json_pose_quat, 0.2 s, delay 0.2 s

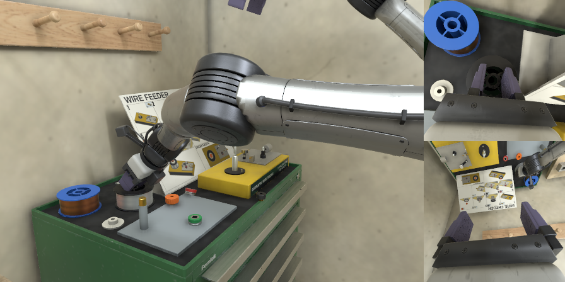R 554 -99 484, 34 -1 -94, 0 100 -1, 94. L 775 92 58, 71 -1 -70, -2 -100 0, 32. Base. Camera 208 663 351, 49 -84 -23, -86 -50 -1
{"right": {"position": [0.554, -0.099, 0.484], "rotation": [0.173, -0.002, 0.985, -0.003], "gripper": 0.094}, "left": {"position": [0.775, 0.092, 0.058], "rotation": [0.002, 0.923, -0.009, 0.384], "gripper": 0.032}, "base": [0.000, 0.000, 0.000]}

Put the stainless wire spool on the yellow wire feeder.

{"left": {"gripper": 0.021}}
